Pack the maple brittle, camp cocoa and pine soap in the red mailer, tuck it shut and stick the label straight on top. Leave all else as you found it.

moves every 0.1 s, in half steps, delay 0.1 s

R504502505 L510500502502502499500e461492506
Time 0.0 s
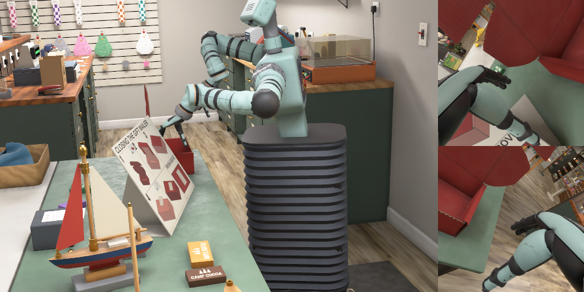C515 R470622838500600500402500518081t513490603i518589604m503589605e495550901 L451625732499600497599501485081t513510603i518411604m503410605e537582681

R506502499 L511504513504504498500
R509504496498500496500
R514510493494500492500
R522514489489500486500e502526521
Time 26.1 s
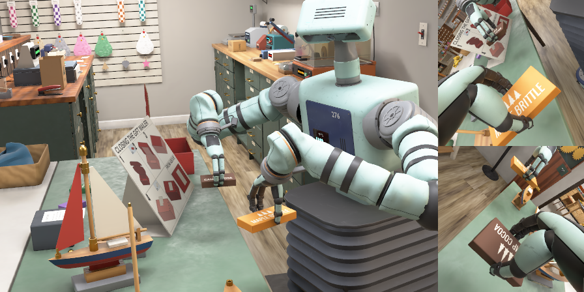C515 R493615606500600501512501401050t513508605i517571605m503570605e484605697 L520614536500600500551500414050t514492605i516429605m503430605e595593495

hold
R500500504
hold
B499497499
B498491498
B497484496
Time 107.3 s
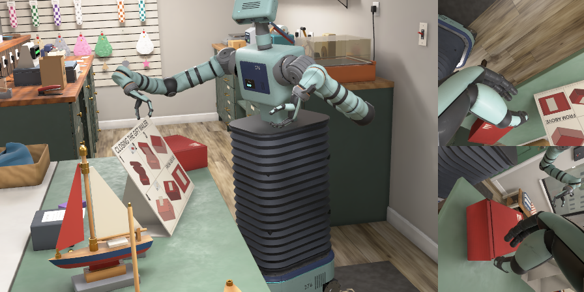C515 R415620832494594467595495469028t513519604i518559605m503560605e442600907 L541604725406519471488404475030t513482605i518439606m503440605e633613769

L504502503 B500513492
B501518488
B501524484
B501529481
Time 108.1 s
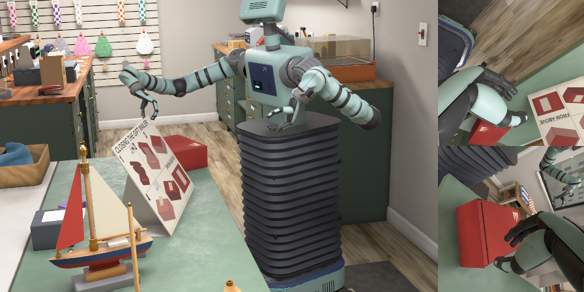C515 R422620828491594467592495460028t513519604i518559605m503560605e456600900 L537604710404519479486404477030t513482605i518439606m503440605e633613746

B503553466
B503557463
B504560461
B504563459
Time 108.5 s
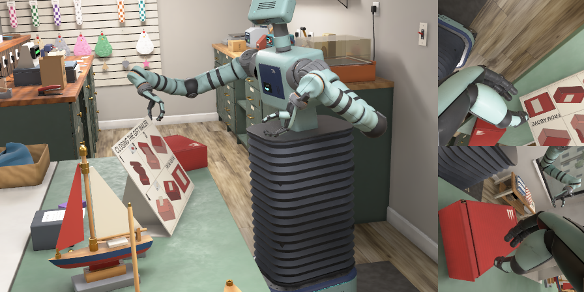C515 R430620822487594468586495450028t513519604i518559605m503560605e474600887 L531604691402519491483404478030t513482605i518439606m503440605e629613711

R504498500 B504566457
B505568455
B505570455
B505572454
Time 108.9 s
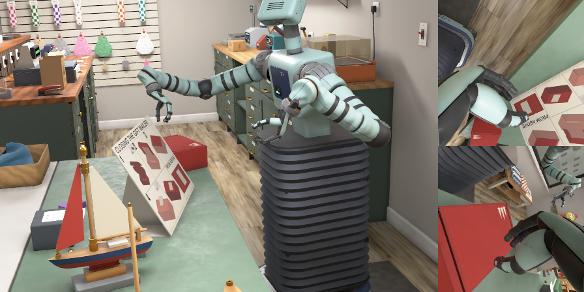C515 R439620813483594470579495439028t513519604i518559605m503560605e491600872 L521604670402519504481404481030t513482605i518439606m503440605e621613676

B505572453
R504498500 B505572452
B505573452
B505573453
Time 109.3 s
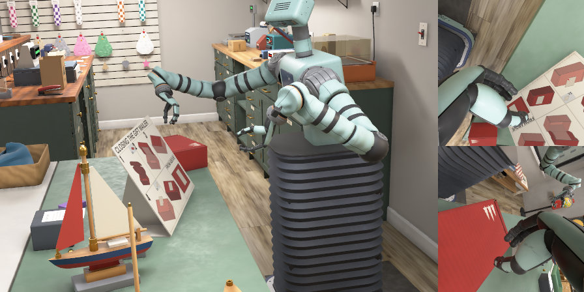C515 R446620804479594473571495429028t513519604i518559605m503560605e504600859 L509604652403519517478404483030t513482605i518439606m503440605e611613650

B505572454
B505570454
B505568455
B504567457
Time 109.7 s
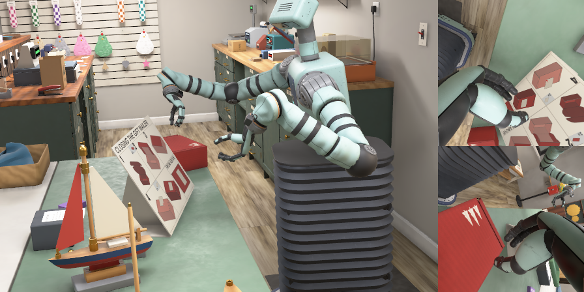C515 R452620793476594476560495420028t513519604i518559605m503560605e517600839 L493604633407519530476404486030t513482605i518439606m503440605e593613617

B504564459
B504561460
B504557463
B503553465
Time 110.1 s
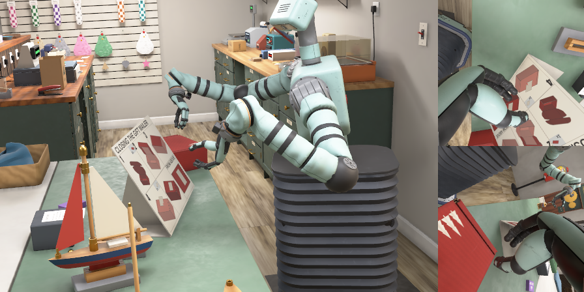C515 R456620783473594479549495413028t513519604i518559605m503560605e527600820 L476604619411519542475404489030t513482605i518439606m503440605e574613589

B503549468
R502500508498502501500 B502545471
B501541474
B502536477
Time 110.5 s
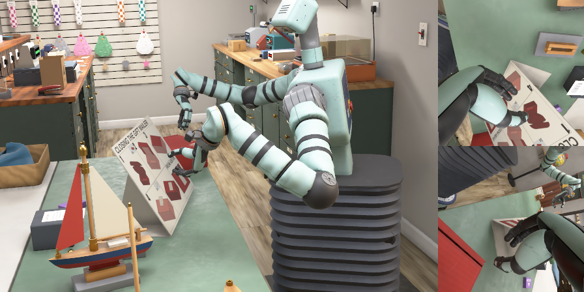C515 R459618772470594483540496408028t513519604i518559605m503560605e532599803 L463604607416518551474404491030t513482605i518439606m503440605e554612570

R502508513 B502530480
B501524484
B500519487
R508496498 B500514491
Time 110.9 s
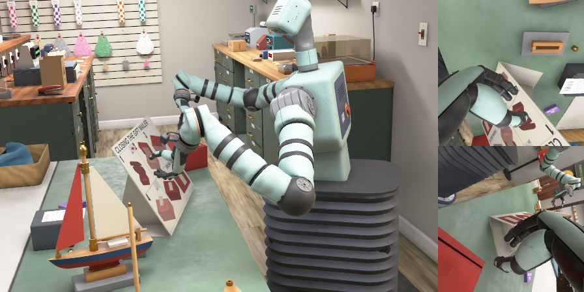C515 R459620769470594484534495406028t513519604i518559605m503560605e534600793 L452605604419519556473404494030t513482605i518439606m503440605e541611559

B500509495
hold
hold
hold
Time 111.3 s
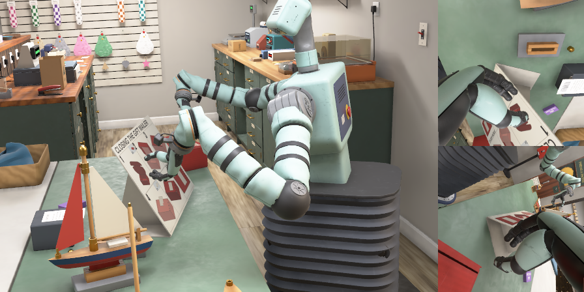C515 R459620767469594485532495405028t513519604i518559605m503560605e535600790 L450604602420519558473404494030t513482605i518439606m503440605e538612555

R505500502500500500500
hold
hold
hold
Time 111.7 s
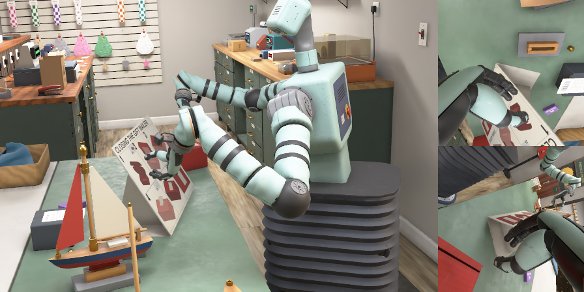C515 R459620767469594485532495405028t513519604i518559605m503560605e535599790 L450604602420519558473404494030t513482605i518439606m503440605e538612556

hold
R505500502 L471510510498500496500
L436520515498498492500
L418524520499496489500
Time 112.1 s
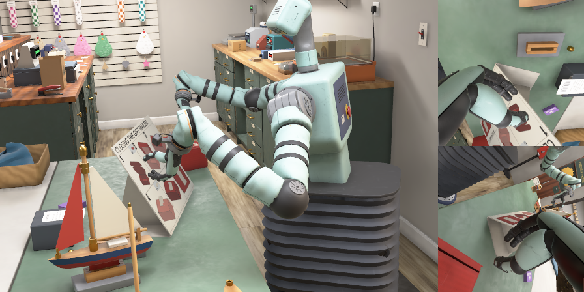C515 R460620767469594485532495405028t513519604i518559605m503560605e535599790 L445606603421521558471404495030t513482605i518439606m503440605e531610556

L415526521499496489500
L420532528500496491500e409502537
L429538532499496494500e414514546
L438540537498498496500e423520551
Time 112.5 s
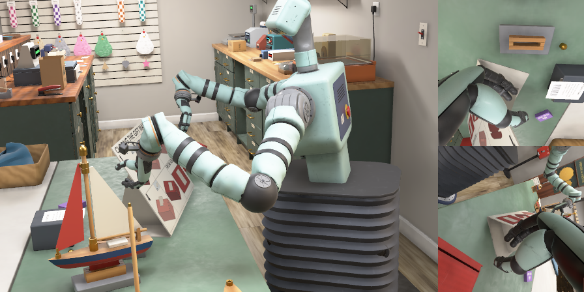C515 R459620767469594485532495405028t513519604i518559605m503560605e535599790 L428612607422526556464407494030t513482605i518439606m503440605e518608559

L444542541498498496500e431526556
L450546544
L456548546
L458546542
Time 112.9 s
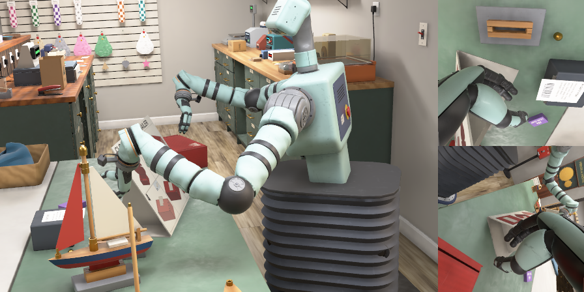C515 R459620767469594485532495405028t513519604i518559605m503560605e535600790 L413624617422529555461408494030t513482605i518439606m503440605e504614571

L467540536
L482522522
L497506508
R506498499
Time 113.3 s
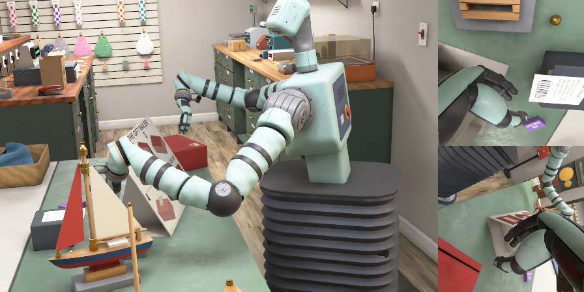C515 R459620767469594485532495405028t513519604i518559605m503560605e535600790 L406631623422529555461408494030t513482605i518439606m503440605e500617576

hold
hold
hold
L503496501
L503494501
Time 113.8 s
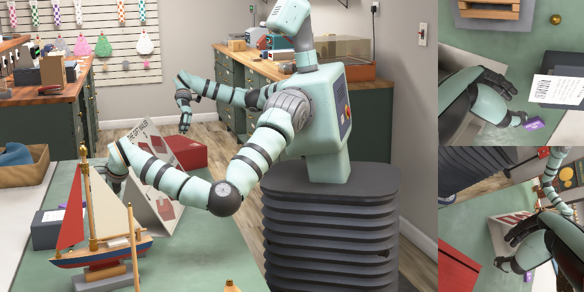C515 R459620767469594485532495405028t513519604i518559605m503560605e535600790 L406631623422529555462408494030t513482605i518439606m503440605e500617576

hold
hold
hold
L496530502
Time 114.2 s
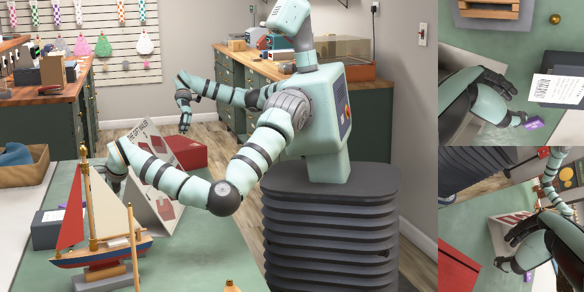C515 R459620767469594485532495405028t513519604i518559605m503560605e535600790 L406630623422529555461408494030t513482605i518439606m503440605e499617576

L486558503
L475552508
L466536512
L467522514
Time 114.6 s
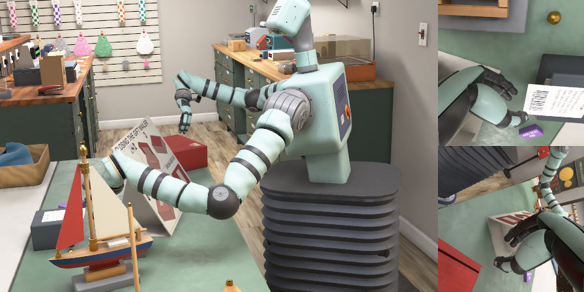C515 R459620767469594485532495405028t513519604i518559605m503560605e535600790 L400642624422529555461408494030t513482605i518439606m503440605e497621583

L475510512
L488502508
L499498503
hold
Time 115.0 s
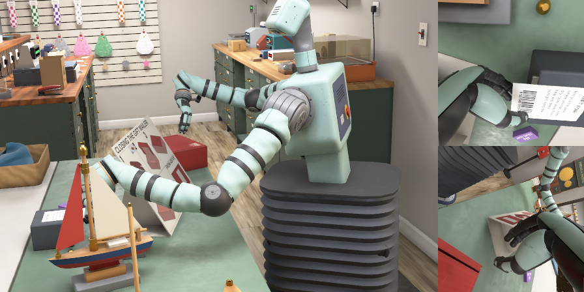C515 R459620767469594485532495405028t513519604i518559605m503560605e535600790 L396644626422529555461408494030t513482605i518439606m503440605e494620586

hold
L500496500
L496496500
hold
hold
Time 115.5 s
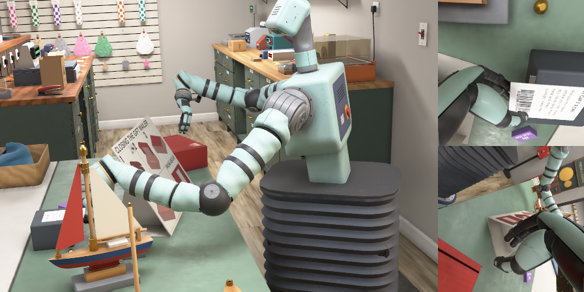C515 R459620767469594485532495405028t513519604i518559605m503560605e535600790 L395643626422529555462408494030t513482605i518439606m503440605e493620587

hold
L504496500t500495500i500507500m500505500
hold
Lt500494500i500507500m500505500
Lt500495500i500507500m500505500
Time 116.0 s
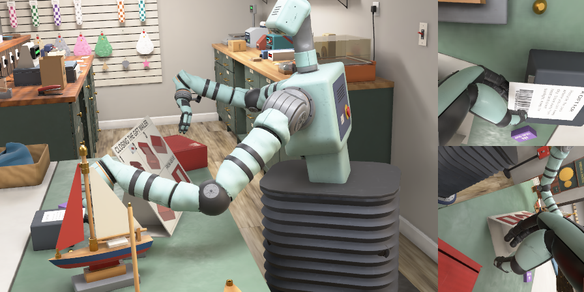C515 R459620767469594485532495405028t513519604i518559605m503560605e535600790 L394643625422529555461408494021t513478605i518445606m503444605e493620587

Lt500495500i500507500m500505500
Lt500495500i500507500m500505500
Lt500495500i500508500m500506500
Lt500495500i500507499m500506500
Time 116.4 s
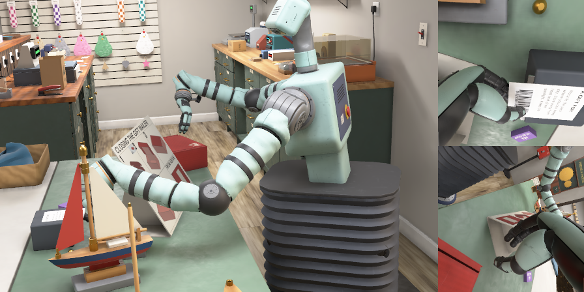C515 R459620767469594485532495405028t513519604i518559605m503560605e535600790 L394643625422529555461408494010t513473605i518452606m503449606e493620587

Lt500495500m500506500
Lt499494500m500506500
L511484499t499494500
L521460498t501487495i499508497m500504498
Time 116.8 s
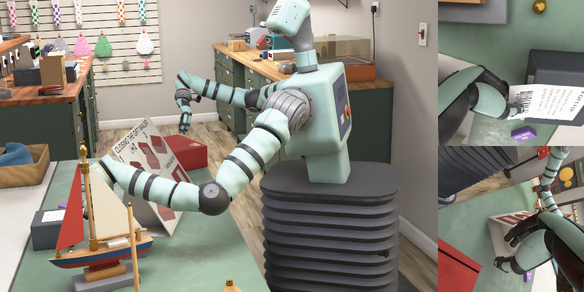C515 R459620767469594485532495405028t513519604i518559605m503560605e535600790 L394643625422529555461408494000t513468605i518457606m503456606e493620586

L533436491t503475487i498517492m501508494e496484491
L541420474t505467479i497524486m501511492
L533432473t505468480
L517466485t505468481i497524486m500512494
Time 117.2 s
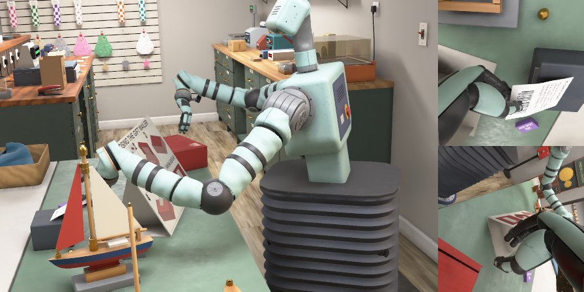C515 R459620767469594485532495405028t513519604i518559605m503560605e535599790 L400632623422529555462408494000t512465604i517459605m504457605e496617580

hold
hold
Lt506468481m499512493
L514486487
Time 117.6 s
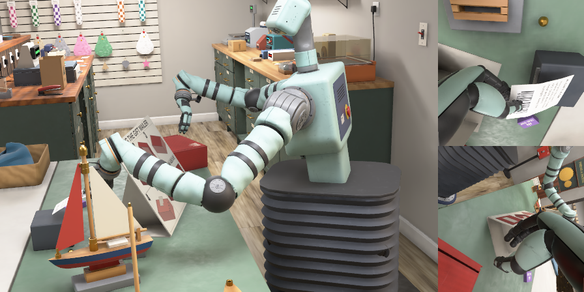C515 R459620767469594485532495405028t513519604i518559605m503560605e535599790 L401628621422529555461408494000t512465604i518459605m505457605e496615578

L528470457
L546458440
L562452441
L575452453
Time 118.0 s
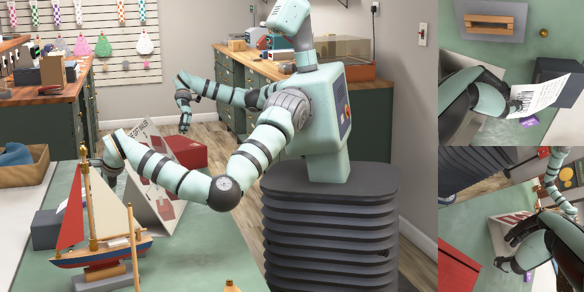C515 R459620767469594485532495405028t513519604i518559605m503560605e535599790 L409621612422529555462408494000t513465604i518459605m505457605e504610568

L584456466e546488462
L588458475e549492467
L589460481e549492472
L591462485
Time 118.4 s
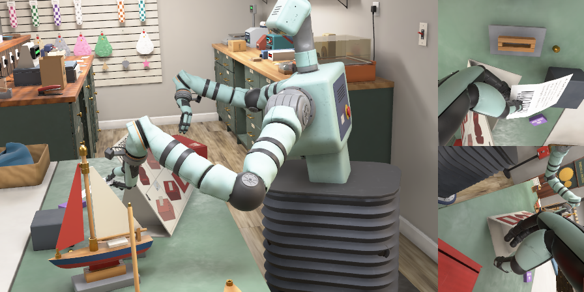C515 R459620767469594485532495405028t513519604i518559605m503560605e535600790 L424613605421529554462408494000t513465604i518459605m505457605e515607560

L594468488
L600472491
L606472495
L603474497
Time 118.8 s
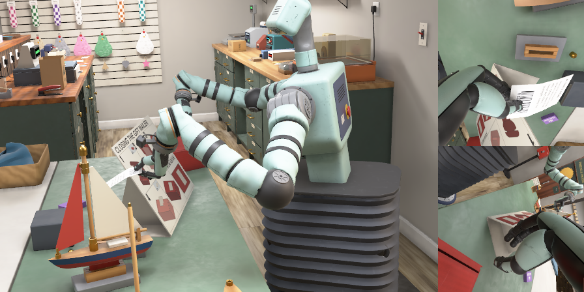C515 R459620767469594485532495405028t513519604i518559605m503560605e535599790 L444606602421529554462408494000t513465604i518459605m505457605e531605554

L591478496t507468481m499513492
L567484496
L533492499
Lm500512493
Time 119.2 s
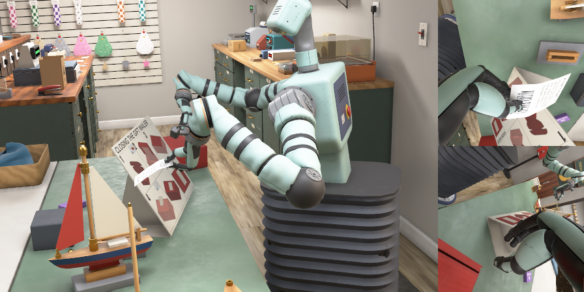C515 R460620767469594485532495405028t513519604i518559605m503560605e535599790 L463602601421529554462408494000t513465604i518459605m504458605e546604552

hold
hold
B500498501
B500493504
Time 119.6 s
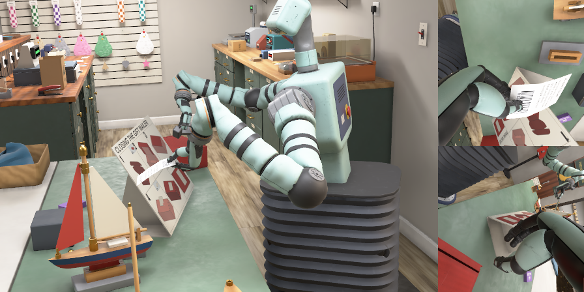C515 R459620767469594485532495405028t513519604i518559605m503560605e534599790 L463602601422529555461408494000t513465604i518459605m505458605e547604552

B501486508
B501478512
B501471516
B502464520
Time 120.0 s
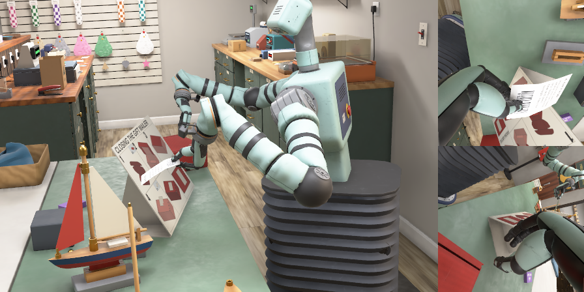C515 R459620769470594484534495406028t513519604i518559605m503560605e534599795 L467602603420529553462408493000t513465604i518459605m505458605e551604556

B503457524
B503451527
B503446530
B504442533
